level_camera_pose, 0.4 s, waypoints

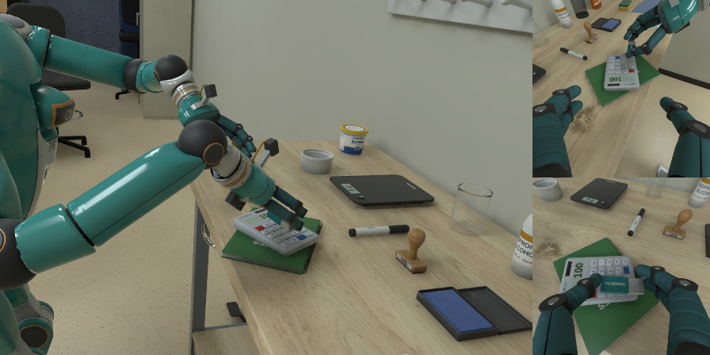R 65 370 789, 59 64 49, 68 -6 -73, 51, tips 0 -35 145, 12 27 146, -12 38 147. L -55 328 945, 58 60 -54, -73 9 -68, 110, tips 0 64 145, 12 -63 147, -12 -63 146. Camera 454, 3 36 93, 100 -9 0
R516592447559564549568494427051t500500500i500500500m500500500 L486582486558560446427509432110t500500500i500500500m500500500

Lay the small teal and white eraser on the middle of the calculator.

R513598457551564558578495437036t500508499m500487498 L486582486558561445427508432110i500500499
